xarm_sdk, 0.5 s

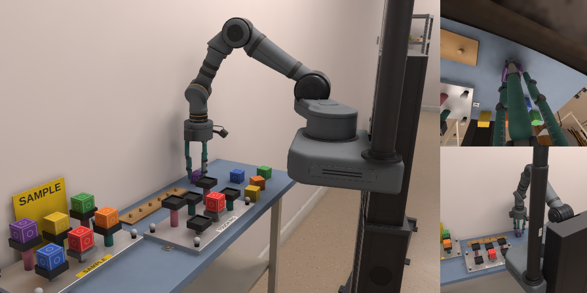R 499 -137 27, 0 0 -100, 75 -66 0, 47. Base. Camera 46 1133 543, 27 -92 -29, -96 -28 0
arm.set_servo_cartesian([499.1, -136.9, 26.7, -179.9, -0.2, 48.7])
arm.set_gripper_position(311)
base.move(0.0, 0.0, 0.0)

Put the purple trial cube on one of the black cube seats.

arm.set_servo_cartesian([496.5, -120.1, 77.5, -180.1, 0.2, 48.7])
arm.set_gripper_position(287)
base.move(0.0, 0.1, 0.0)
